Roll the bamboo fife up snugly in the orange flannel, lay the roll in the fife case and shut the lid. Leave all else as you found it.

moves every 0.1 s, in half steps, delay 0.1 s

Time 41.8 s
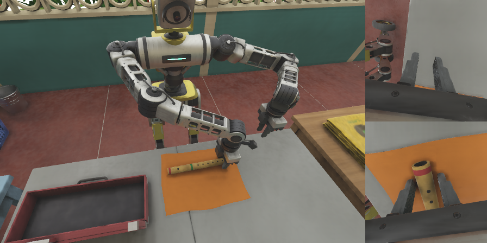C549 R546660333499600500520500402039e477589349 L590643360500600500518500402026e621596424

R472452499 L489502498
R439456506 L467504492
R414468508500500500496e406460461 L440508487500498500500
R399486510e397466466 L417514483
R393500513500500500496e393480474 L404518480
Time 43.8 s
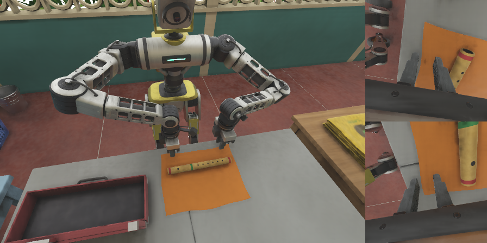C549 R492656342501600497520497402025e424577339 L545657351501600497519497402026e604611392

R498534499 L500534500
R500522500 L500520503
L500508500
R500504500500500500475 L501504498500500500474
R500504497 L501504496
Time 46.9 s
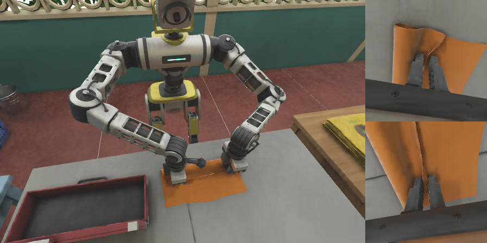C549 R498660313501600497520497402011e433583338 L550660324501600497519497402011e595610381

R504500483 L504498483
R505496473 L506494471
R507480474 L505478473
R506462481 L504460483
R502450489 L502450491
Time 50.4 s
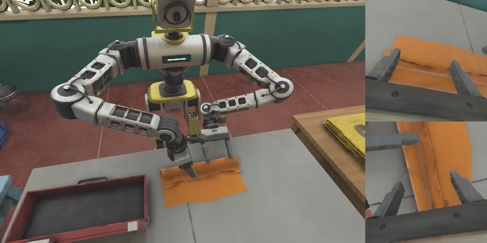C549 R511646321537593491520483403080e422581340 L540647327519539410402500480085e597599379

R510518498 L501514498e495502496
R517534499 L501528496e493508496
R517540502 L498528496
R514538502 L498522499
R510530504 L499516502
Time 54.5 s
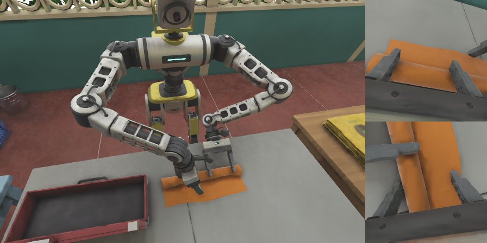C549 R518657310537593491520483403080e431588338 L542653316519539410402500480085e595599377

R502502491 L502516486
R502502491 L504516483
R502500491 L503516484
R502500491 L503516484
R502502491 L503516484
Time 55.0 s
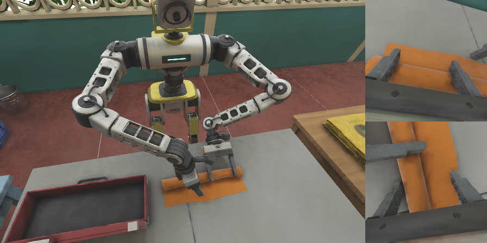C549 R518657308537593491520483404080e433589338 L543653311519538409402500479085e595600377

R502500491 L503516484
R502500491 L503514484
R502500491 L505514485e495492493
R502500491 L503514484e492498493
R502500491 L504514483e497500497
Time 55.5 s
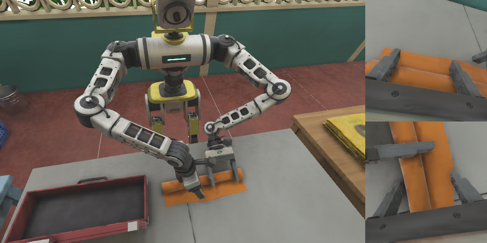C549 R519657306537593492520483403080e434589338 L544655306519538409402500480085e593599375

R502500491 L504514483
R502502491 L503514484
R502502489 L505514485
R502500489 L506512484
R504500490 L504512483
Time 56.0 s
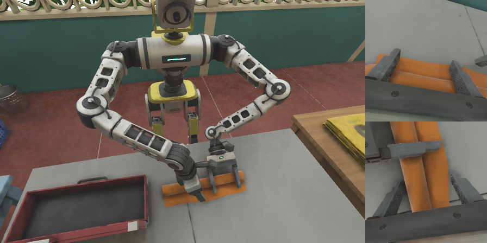C549 R519657304537593492520483403080e435590338 L545656301519538410402500480085e592599375

R504502490 L504512483
R504502490 L504512483
R502500489 L504514483
R502500489 L505512485
L502512491
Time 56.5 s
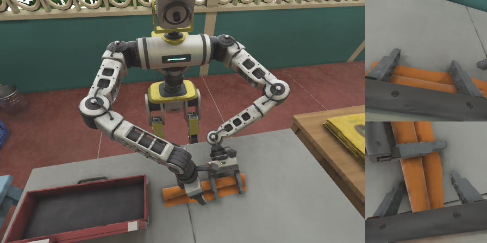C549 R520657301537593491520483403080e437591338 L546657296519539410402500479085e591599374

hold
hold
hold
hold
L500494506
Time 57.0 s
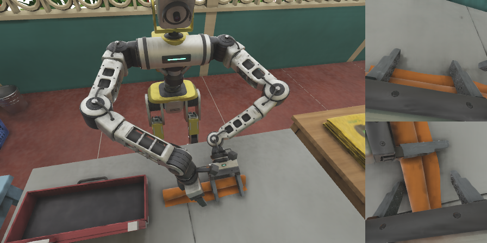C549 R520657300537593491520483403080e438591338 L546657295519539410402500480085e591599374

L500480513
L495468533
L490468555
L490486545
L494504522
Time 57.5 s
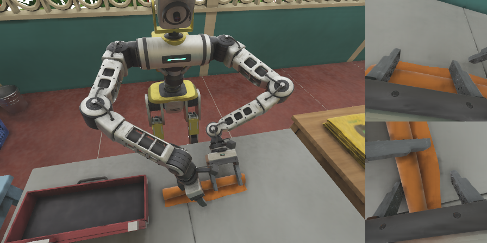C549 R520657300537593491520483403080e437591338 L545651305518539410402500480085e595596376

L499516507
L499516502
R501500496 L501510493
R501500493500500500493 L502510486e492498493
R501502493 L503510481e491498492
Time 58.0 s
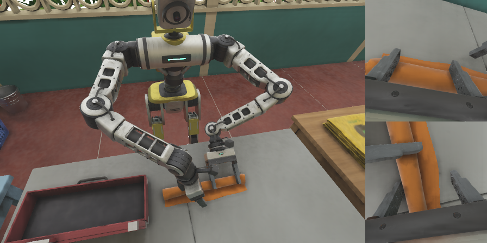C549 R520657300537593492520483403073e438591338 L545653304519538410402500479085e594598375

R502502494 L503510484e495500496
R502502494 L503510484e495500496
R502500494500500500496 L503510484
R500500494 L502510483
R501502493 L504510483
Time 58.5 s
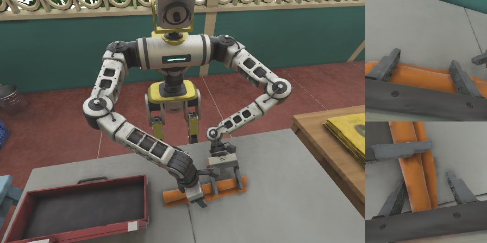C549 R520657298537593492520483403069e439591338 L546654299519538410402500480085e592597374

R502502494 L504512483
R502500494500500500495 L503512484
R501500493 L503510484
R501502493 L502510483
R502502491 L502510483
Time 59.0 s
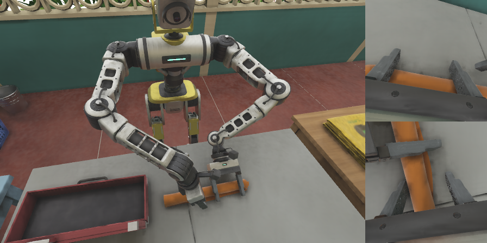C549 R521657296537593492520483403064e440592338 L547655294519539410402500479085e591598373

R502500491500500500496 L503510481
R502500491 L504510483
R502502491 L503508484
R502502491 L503508481
R501502490 L503508484
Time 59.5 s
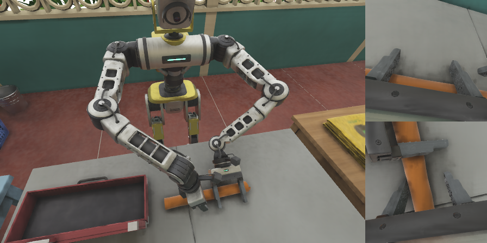C549 R521658294537593492520483403060e443592338 L548657288519539410402500480085e589598372

L502506491
hold
hold
R495504506507500501490
R488506514513500503484
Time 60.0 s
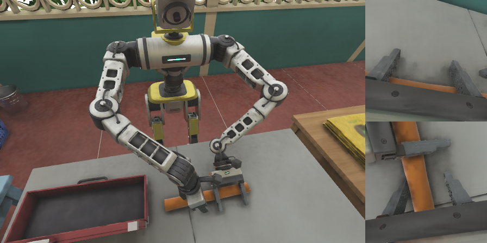C549 R521658294537593494520485403058e443593338 L548657287519539410402500480085e589598372

R488506514516500503500
R492504512513500503500 L500504500
R496504507507500501500
R499502502503500500500
R498500499
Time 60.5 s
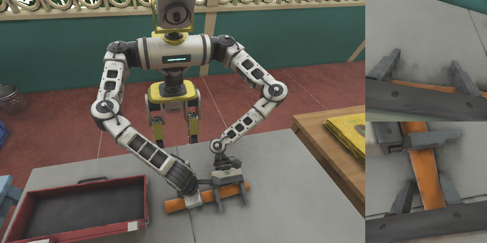C549 R519659296535594502520495402044e444594339 L548657287518539410402499480085e589599372

R500500500500500500460
R500500500500500500460
R500500500500500500490
R500500500500500500490
R500500500500500500490 L502500501
L500488506
L500472516498500499492
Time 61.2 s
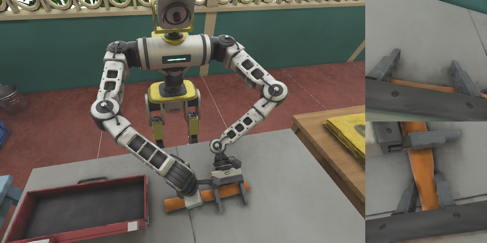C549 R519659297535594503520495402030e444594339 L548657288518539410402500480085e589598372

L504458538
R500500500 L514454563500500500486e545466528
R500492500 L540454567e558458543
R500482500 L565458559500500500486e567466560
R501462498 L584464546e571468574
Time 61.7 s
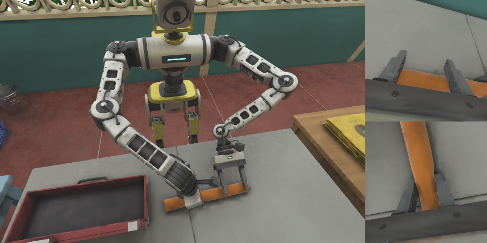C549 R519658297535594503520495402030e443593338 L554645301518539410402500480053e603589382

R500444500 L596468536500500500488
R497430500 L600470528
R498422499 L597474526500500500494
R500434500 L581484520
R500452500 L560490513
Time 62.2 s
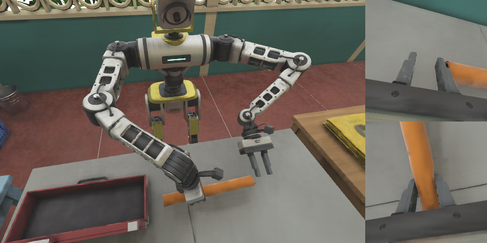C549 R519640296535594502520495402030e441584338 L580637310518539410402500480033e618584406

R500474500 L534496506
R502492501500500500500
hold
R501500498
hold
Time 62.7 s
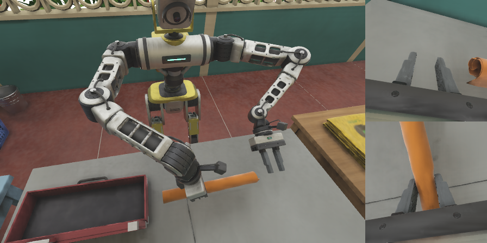C549 R519636296535594502520495402030e441582338 L586636311518539410402500480033e619583410

hold
hold
hold
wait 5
R484500513e477490499
R466498527
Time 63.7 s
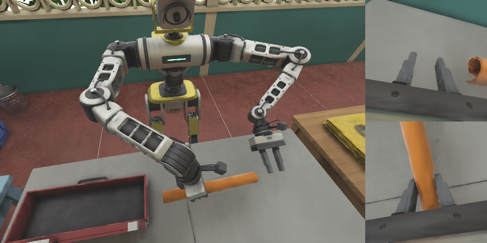C549 R518636297535594502520495402030e439581338 L586636311518539410402500480033e619583409

R445496537500502500500 L500498500
R428498541
R412498525
R402500503
R400500487
